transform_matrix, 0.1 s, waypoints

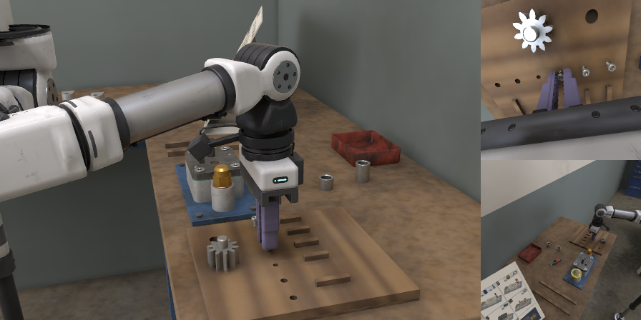R 568 -243 38, 0 0 -100, 0 100 0, 10. Base. Camera 400 -822 383, 21 91 -36, 97 -24 -3
matrix: -1.000 -0.001 -0.004 0.568 -0.001 1.000 0.001 -0.243 0.004 0.001 -1.000 0.038; gripper: 0.010
base: 0.000 0.000 0.000

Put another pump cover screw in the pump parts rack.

matrix: -1.000 -0.001 0.004 0.568 -0.001 1.000 0.001 -0.243 -0.004 0.001 -1.000 0.038; gripper: 0.024
